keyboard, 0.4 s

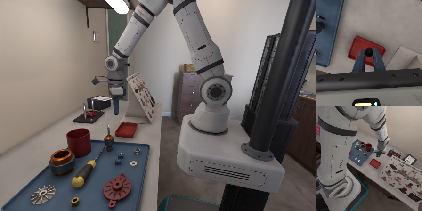R -193 263 683, 0 100 0, -43 -1 90, 16. Base. Camera 1164, 2 31 95, 100 -6 0

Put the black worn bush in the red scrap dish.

> d36 f29 s1 e1 x16
